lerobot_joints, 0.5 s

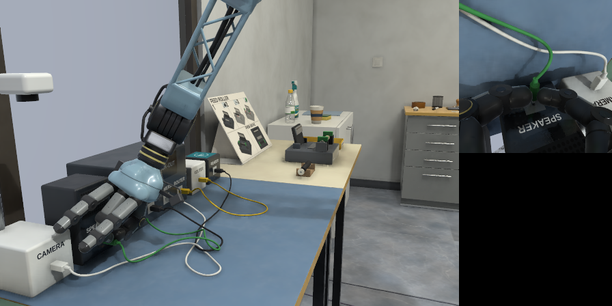R joints -5 67 -22 82 -92 -35 29, 930 -48 41, 44 26 -86, 18 91 37, 4, tips 0 -16 158, 30 123 159, 0 12 160, -30 126 155. Torso joints 605. Camera 603 678 382, 11 -97 -21, -99 -11 -1
{"j1.pos": -5.3, "j2.pos": 67.1, "j3.pos": -22.3, "j4.pos": 82.3, "j5.pos": -91.7, "j6.pos": -34.8, "j7.pos": 28.9, "grip.pos": 3, "thumb_x.pos": 0.0, "thumb_y.pos": -16.0, "thumb_z.pos": 157.9, "index_x.pos": 30.3, "index_y.pos": 122.7, "index_z.pos": 158.8, "middle_x.pos": 0.0, "middle_y.pos": 11.7, "middle_z.pos": 160.4, "ring_x.pos": -30.3, "ring_y.pos": 125.5, "ring_z.pos": 155.3, "t1.pos": 605.4}

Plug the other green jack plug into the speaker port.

{"j1.pos": -5.3, "j2.pos": 67.6, "j3.pos": -22.6, "j4.pos": 81.4, "j5.pos": -92.3, "j6.pos": -35.1, "j7.pos": 29.8, "grip.pos": 0, "thumb_x.pos": 0.0, "thumb_y.pos": -11.3, "thumb_z.pos": 155.2, "index_x.pos": 30.3, "index_y.pos": 126.0, "index_z.pos": 155.5, "middle_x.pos": 0.0, "middle_y.pos": 4.9, "middle_z.pos": 157.2, "ring_x.pos": -30.3, "ring_y.pos": 126.2, "ring_z.pos": 154.6, "t1.pos": 605.4}
